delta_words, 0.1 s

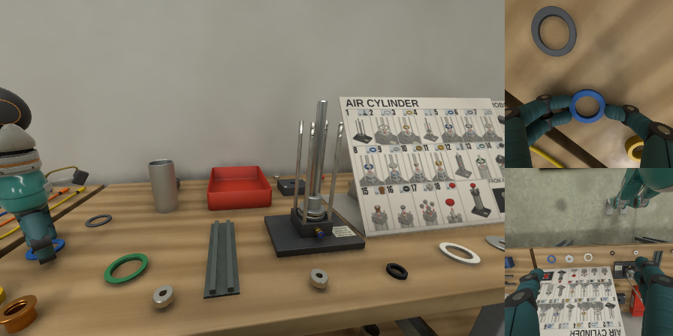R 358 -122 162, 0 100 2, -99 0 -15, 126, tips 0 -75 146, 12 74 147, -12 74 147. L -363 239 281, 0 100 0, 77 0 -63, 40, tips 0 28 130, 12 -29 131, -12 -29 131. Base. Head -9 17. Camera 240, 0 30 96, 100 0 0

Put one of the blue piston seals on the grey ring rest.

R right 0 L up 2 close 15t500495498i500504499m500503499 B500500500 E500500
